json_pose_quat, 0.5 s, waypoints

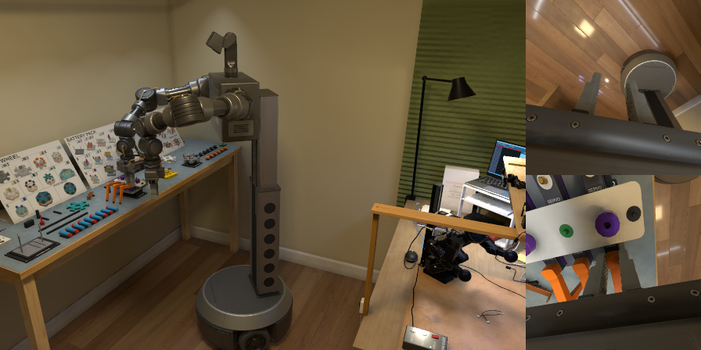R 561 -71 82, 0 0 -100, -76 65 0, 17. L 446 372 200, 0 0 -100, -17 -98 0, 34. Base. Camera 445 2007 900, -25 -90 -36, -96 26 0
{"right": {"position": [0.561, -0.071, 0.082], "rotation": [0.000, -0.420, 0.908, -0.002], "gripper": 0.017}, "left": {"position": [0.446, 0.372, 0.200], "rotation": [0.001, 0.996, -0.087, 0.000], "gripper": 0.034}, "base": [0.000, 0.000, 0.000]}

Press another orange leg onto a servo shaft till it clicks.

{"right": {"position": [0.560, -0.073, 0.074], "rotation": [0.000, -0.421, 0.907, 0.001], "gripper": 0.000}, "left": {"position": [0.448, 0.371, 0.201], "rotation": [0.001, 0.996, -0.087, -0.001]}, "base": [-0.001, 0.000, 0.000]}
